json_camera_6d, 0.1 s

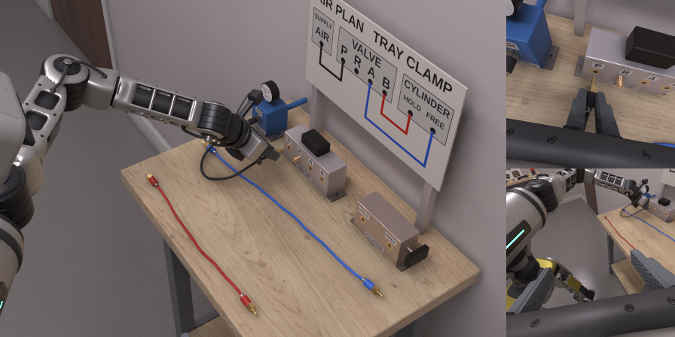R -138 231 832, -27 -28 92, 95 -26 20, 110. L 39 -36 1507, 56 28 78, 55 58 -60, 14. Base. Camera 1079, 0 -72 -70
{"right": {"position": [-0.138, 0.231, 0.832], "rotation": [-0.184, -0.926, -0.331, 0.946, -0.258, 0.196], "gripper": 0.110}, "left": {"position": [0.039, -0.036, 1.507], "rotation": [0.621, -0.765, -0.173, 0.548, 0.581, -0.601], "gripper": 0.014}, "base": [0.000, 0.000, 0.000]}

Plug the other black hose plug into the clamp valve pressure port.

{"right": {"position": [-0.138, 0.231, 0.832], "rotation": [-0.184, -0.926, -0.331, 0.946, -0.258, 0.196], "gripper": 0.110}, "left": {"position": [0.040, -0.036, 1.507], "rotation": [0.621, -0.764, -0.173, 0.548, 0.581, -0.601], "gripper": 0.000}, "base": [0.000, 0.000, 0.000]}
